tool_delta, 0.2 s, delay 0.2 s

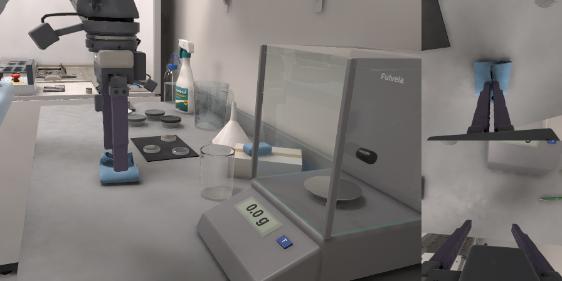R -125 177 504, 0 100 0, 38 0 -93, 80. L -196 293 802, 6 98 -17, 34 -18 -92, 5. Camera 1243, 1 30 95, 100 -4 0

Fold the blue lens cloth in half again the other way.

R500500500 L500493514497500500499
